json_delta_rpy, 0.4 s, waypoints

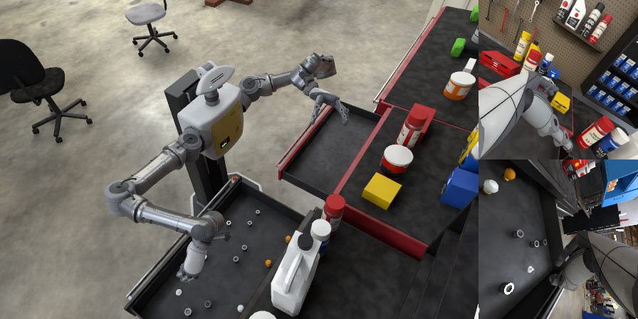R 420 -631 149, -48 -28 -83, 50 -87 0, 10, tips 15 32 134, 16 69 135, 7 47 80, -11 44 71. L 584 84 401, 48 -79 -39, -86 -51 -3, 104, tips 9 10 133, 25 -112 135, 6 -113 135, -11 -113 131. Camera 882 -773 1250, -43 47 -77, 80 60 -8

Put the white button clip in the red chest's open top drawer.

{"right": {"position": {"x": -11.2, "y": -25.4, "z": -90.2}, "rotation": {"roll": -0.4, "pitch": 0.7, "yaw": 0.0}, "grip": 0.11, "thumb": {"thumb_x": -0.3, "thumb_y": -0.5, "thumb_z": 0.2}, "index": {"index_x": -0.2, "index_y": 0.5, "index_z": 0.4}, "middle": {"middle_x": -0.1, "middle_y": 0.5, "middle_z": -0.1}, "ring": {"ring_x": -0.8, "ring_y": 0.0, "ring_z": 0.1}}, "left": {"position": {"x": -0.5, "y": -0.4, "z": 0.2}, "rotation": {"roll": -0.1, "pitch": -0.1, "yaw": 0.0}}}
